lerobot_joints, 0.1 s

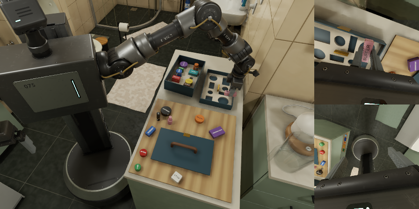R joints 131 19 -85 121 -84 43 -164, 371 -109 330, 0 0 -100, 0 -100 0, 110. L joints 0 120 -74 81 -17 38 -31, 140 817 86, 1 0 -100, 87 -48 0, 21. Torso joints 644. Camera 741 224 868, -62 18 -77, 28 96 0
{"right_j1.pos": 131.3, "right_j2.pos": 19.5, "right_j3.pos": -85.3, "right_j4.pos": 121.0, "right_j5.pos": -83.7, "right_j6.pos": 42.7, "right_j7.pos": -164.4, "right_grip.pos": 100, "left_j1.pos": -0.3, "left_j2.pos": 119.6, "left_j3.pos": -74.1, "left_j4.pos": 81.1, "left_j5.pos": -16.7, "left_j6.pos": 37.9, "left_j7.pos": -31.5, "left_grip.pos": 19, "t1.pos": 644.0}

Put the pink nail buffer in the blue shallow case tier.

{"right_j1.pos": 131.3, "right_j2.pos": 19.4, "right_j3.pos": -85.4, "right_j4.pos": 120.9, "right_j5.pos": -83.7, "right_j6.pos": 42.6, "right_j7.pos": -164.4, "right_grip.pos": 100, "left_j1.pos": 2.5, "left_j2.pos": 119.8, "left_j3.pos": -81.3, "left_j4.pos": 80.5, "left_j5.pos": -13.1, "left_j6.pos": 38.7, "left_j7.pos": -36.4, "left_grip.pos": 0, "t1.pos": 644.0}
